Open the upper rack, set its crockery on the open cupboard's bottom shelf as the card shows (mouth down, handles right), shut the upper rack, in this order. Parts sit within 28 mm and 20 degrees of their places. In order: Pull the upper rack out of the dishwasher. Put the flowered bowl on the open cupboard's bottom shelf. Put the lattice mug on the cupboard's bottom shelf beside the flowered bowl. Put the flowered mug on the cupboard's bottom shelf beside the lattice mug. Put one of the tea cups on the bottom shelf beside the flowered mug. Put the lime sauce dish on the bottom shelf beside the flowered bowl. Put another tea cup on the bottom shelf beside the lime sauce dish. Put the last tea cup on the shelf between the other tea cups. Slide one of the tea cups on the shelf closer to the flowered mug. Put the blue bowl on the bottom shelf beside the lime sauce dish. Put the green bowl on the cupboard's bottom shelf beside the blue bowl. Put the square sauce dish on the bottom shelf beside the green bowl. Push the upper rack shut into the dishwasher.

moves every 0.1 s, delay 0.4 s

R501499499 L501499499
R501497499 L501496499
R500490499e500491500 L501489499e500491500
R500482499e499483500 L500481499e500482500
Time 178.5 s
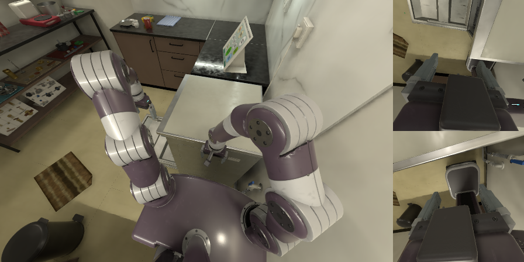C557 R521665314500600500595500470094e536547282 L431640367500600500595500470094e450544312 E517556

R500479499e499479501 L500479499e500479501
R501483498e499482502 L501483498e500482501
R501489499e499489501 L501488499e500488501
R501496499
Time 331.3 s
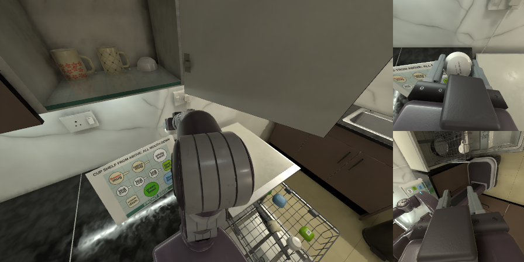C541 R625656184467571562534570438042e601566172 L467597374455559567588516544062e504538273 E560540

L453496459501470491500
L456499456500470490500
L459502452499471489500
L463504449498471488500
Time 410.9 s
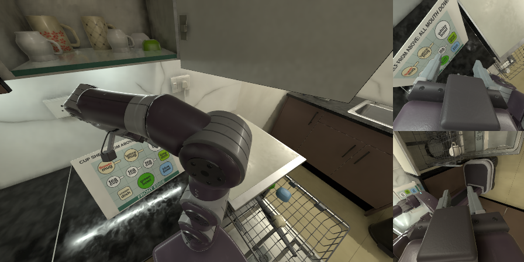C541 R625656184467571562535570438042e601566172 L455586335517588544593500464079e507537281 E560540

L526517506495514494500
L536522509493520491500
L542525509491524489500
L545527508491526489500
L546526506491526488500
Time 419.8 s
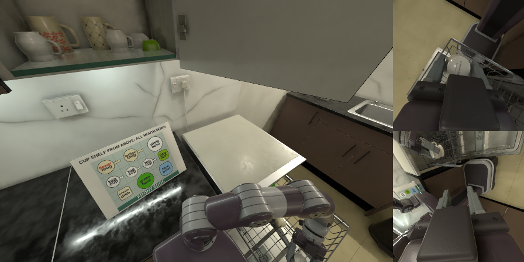C541 R624657185467571562534570438042e601566172 L605694263468574441419511558062e578602290 E560540

L518476525497470493500
R499499500 L516478527499470494500
L514479529499469495500
L511479531499469497500
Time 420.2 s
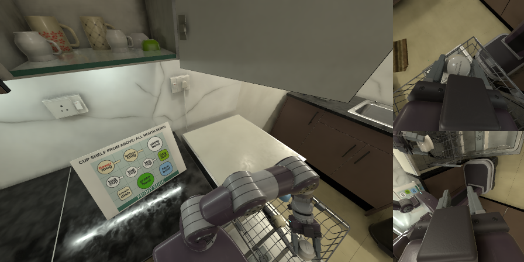C541 R625657184467571562534570438042e601566172 L614683271508570429405527516062e571589301 E560540

L508480533500469497500
L506481535500469497500
L502481536499469498500
L499481538499469499500
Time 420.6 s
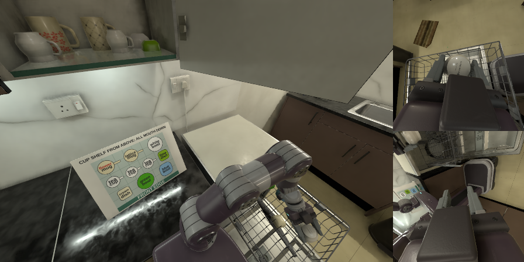C541 R625657184467571562534570438042e601567172 L621674284545566440411534470062e563577306 E560540

L496481539500469499500
L492480540500469498500
L488479540500469497500
L485477541500468497500
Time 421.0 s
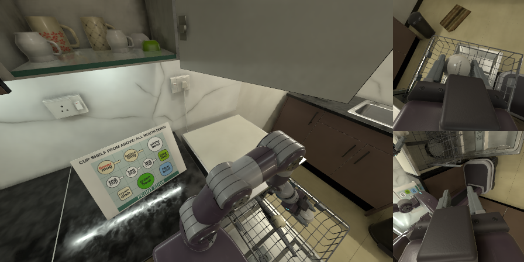C541 R625657184467571562534570438042e601567172 L623666300570563468436536432062e555569307 E560540

L482477541500468496500
L478475542501468495500
L475473542501469494500
L471472541502469494500
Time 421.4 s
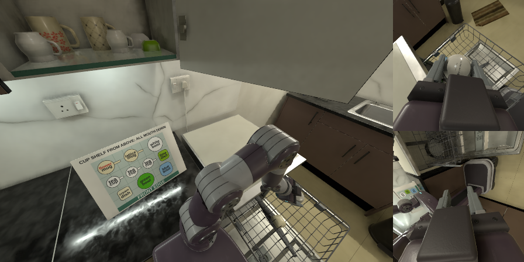C541 R625657184467571562534570438042e601567172 L619657318579561503475537410062e546561304 E560540

L466471541503468493500
L462470539503469493500
L458468538504469493500
L453468536504468492500
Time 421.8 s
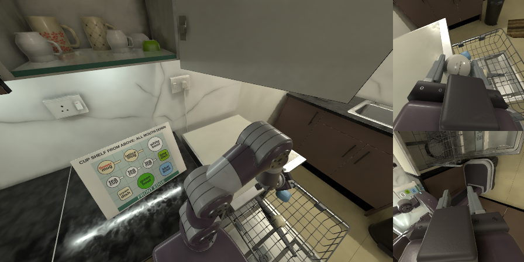C541 R625657184467571562534570438042e601567172 L608646336573555540522536410062e536555299 E560540

L449469533504468492500
L446470529504469494500
L442471525504468494500
L439473521504468494500
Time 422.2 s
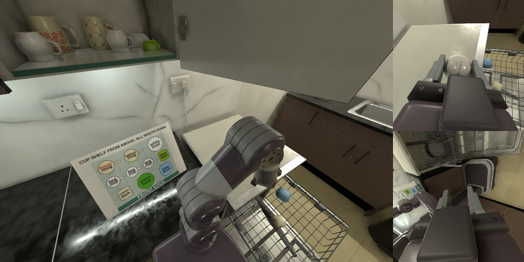C541 R625657184467571562534570438042e601567172 L591634353552546572564534432062e528550296 E560540

L437474516504468495500
L436475511503468495500
L435478506502468495500
L434480501501468495500
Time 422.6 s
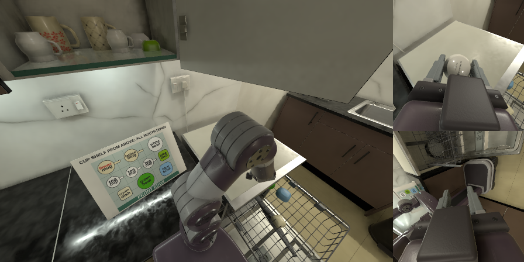C541 R625657184467571562534570438042e601567172 L566622365517539590591528470062e520545293 E560540

L434482496500468495500
L436483491500468495500
L437485486499467495500
L439486482498468495500
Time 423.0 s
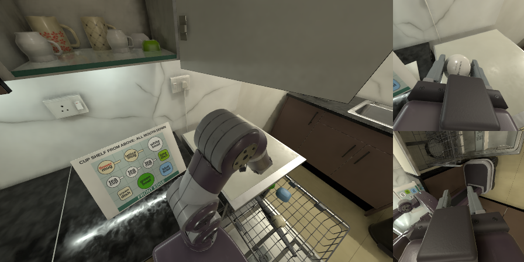C541 R625657184467571562534570438042e601567172 L537612368477538589596521516062e512542290 E560540

Re500501500 L441488479498468494500e492494493
L444489477498468494500
L447490475498469494500
L449490472498469493500
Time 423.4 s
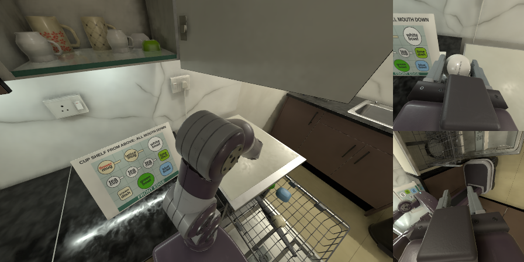C541 R625657184467571562534570438042e601567172 L509606363441544568579514559062e505540286 E560540

L450490471499468492500
L451492470500468492500
L453492470501469493500
L453493470503470493500
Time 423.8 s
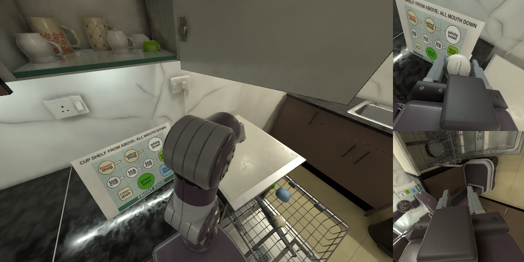C541 R625658184467571562534570438042e601568172 L485604352423554534546511588062e501539281 E560540

L451494469504470493500
L451494467505471495500
L452495468505473496500
L459496472505477498500
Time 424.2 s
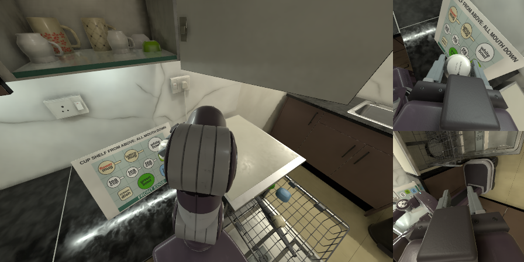C541 R625658184467571562534570438042e601568172 L463601338424565496501507600062e501538278 E560540

L469497478503483499500
L483497489501491501500
L494497498
L498498501500500501500
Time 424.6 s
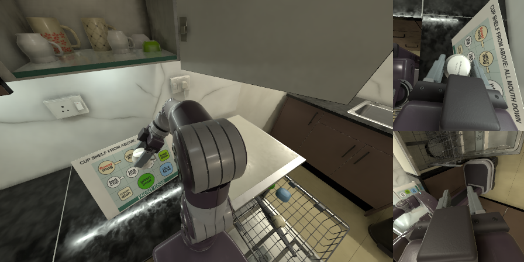C541 R625658184467571562534570438042e601568172 L442600324439574472461502592062e503538279 E560540

hold
hold
L499499500
hold
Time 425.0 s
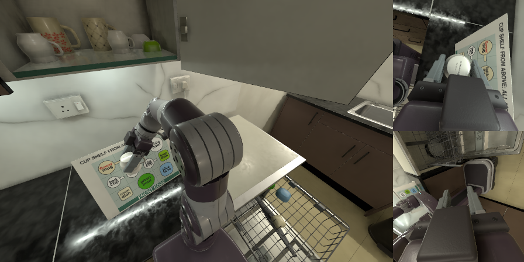C541 R625658184467571562534570438042e601568172 L437599320442575467450500587062e503538282 E560540

L500498501
R500496500e500497500 L500496501e500497500
R500492500e500493500 L499493500e500493500
R499489501e500489500 L499489500e500489500
R499486501e500486500 L500486501e500485501
R500482500e500483500 L500483501e500482501
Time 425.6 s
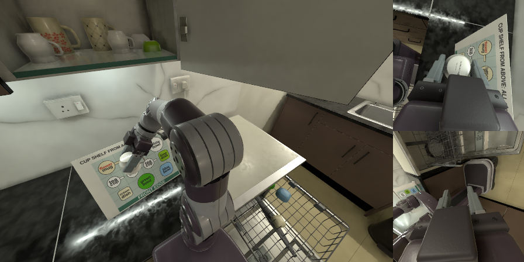C541 R625658184467571562534570438042e601568172 L436599320442575467450500587062e503538282 E560540

R500479500e500480500 L499480500e500480500
R499477500e499478500 L499476500e500480499
R499475500e499477501 L500475501e500480499
R500476501e499478501 L500477501e500480500
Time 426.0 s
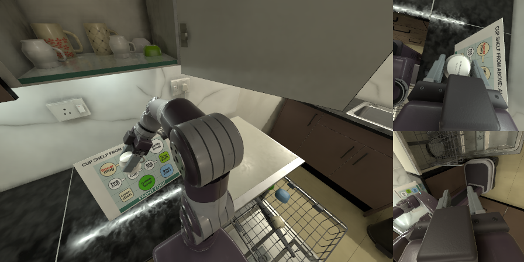C541 R625657184467571562534570438042e601567172 L436599320442575467450500587062e503538282 E560540

R500478501e500479500 L499478500e500480500
R500480501e500481500 L499479500e500480500
R500479500e500480500 L500479500e500480500
R499481500e500481499 L500481501e500480501
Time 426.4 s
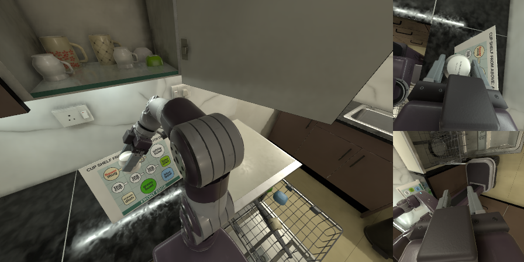C541 R625656184467571562535570438042e601567172 L436598320442575467450500587062e503538282 E560540

R499480500e500481500 L500480501e500480501
R500478501e500479500 L500479501e500480500
R500480501e500480500 L499480500e500480500
R500479500e500480500 L499479500e500480500
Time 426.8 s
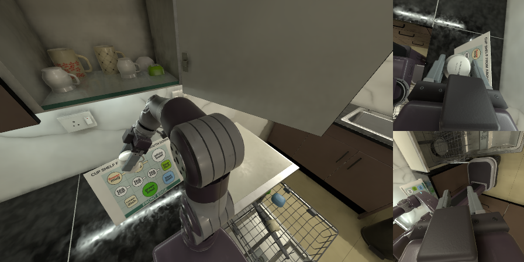C541 R625656184467571562534570438042e601566172 L436597319442575467450500587062e503538282 E560540

R500479500e500480500 L500480501e500480500
R499481500e500481500 L500481501e500480500
R499481501e500481500 L500481500e500480500
R500480501e501480500 L499480500e500480500
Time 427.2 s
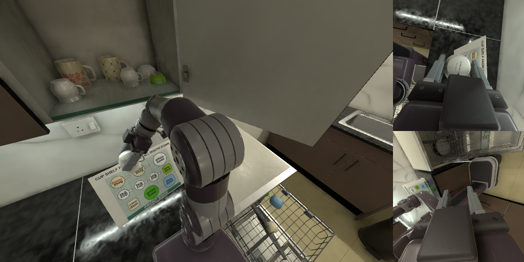C541 R625656184467571562534570438042e601567172 L436597320442575467450500587062e503538282 E560540

R500479500e500479500 L499479501e500480500
R500479500e500480500 L500479501e500480500
R499480500e500480500 L500480501e500480500
R499479501e500480500 L500480500e500480500
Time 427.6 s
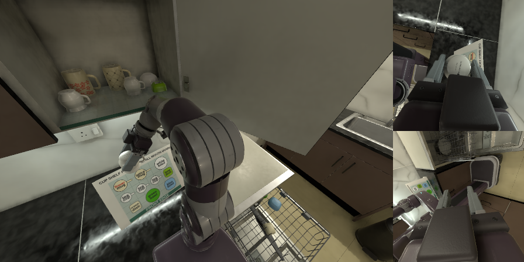C541 R625656184467571562534570438042e601567172 L436598320442575467450500587062e503538282 E560540

R500479501e500480500 L499480500e500480500
R500479500e500480500 L499479501e500480500
R499480500e500480500 L500480501e500480500
R499480501e500480500 L500480500e500480500
